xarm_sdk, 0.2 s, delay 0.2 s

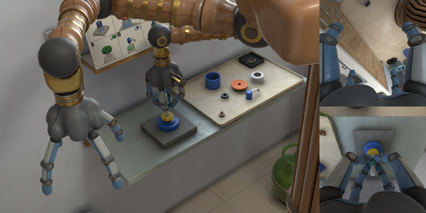R 446 433 133, 0 -1 -100, 38 93 -1, 19, tips 0 -19 178, 19 0 178, 0 20 178, -19 0 178. L -65 729 400, 0 0 -100, 57 -82 0, 195, tips 0 110 179, 110 0 179, 0 -110 179, -110 0 179. Camera -844 660 1107, 79 -12 -60, -21 -97 -8
right.set_servo_cartesian([445.7, 433.0, 133.3, -179.6, -0.1, 157.9])
right.set_gripper_position(83)
right.move_thumb(0.0, -18.7, 177.9)
right.move_index(19.4, -0.5, 178.2)
right.move_middle(0.2, 20.1, 178.2)
right.move_ring(-19.1, 0.0, 178.1)
left.set_servo_cartesian([-64.5, 728.8, 399.9, -179.8, 0.1, 34.8])
left.set_gripper_position(850)
left.move_thumb(0.0, 109.8, 178.8)
left.move_index(109.8, 0.0, 178.8)
left.move_middle(0.0, -109.9, 178.8)
left.move_ring(-109.8, 0.0, 178.8)

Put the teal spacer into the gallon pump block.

right.set_servo_cartesian([445.9, 433.5, 99.0, -179.9, 0.0, 157.9])
right.set_gripper_position(19)
right.move_thumb(0.0, -13.3, 175.0)
right.move_index(9.9, 1.0, 173.5)
right.move_middle(-0.4, 10.6, 173.5)
right.move_ring(-8.5, -0.3, 173.0)
left.set_servo_cartesian([-64.5, 728.6, 400.0, -179.8, 0.1, 34.7])
